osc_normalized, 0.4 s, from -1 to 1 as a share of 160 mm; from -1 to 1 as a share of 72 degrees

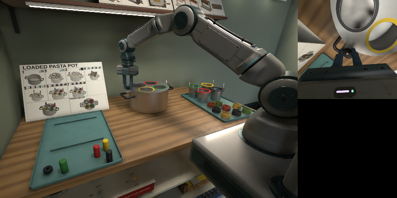R 677 255 1031, 1 0 -100, -61 -79 0, 24. Base. Camera -141 531 1308, 83 -42 -38, -44 -90 2

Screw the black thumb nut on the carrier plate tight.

[-0.006, 0.002, -0.001, 0.000, -0.001, -0.653, 0.66, 0.000, 0.000, 0.000]
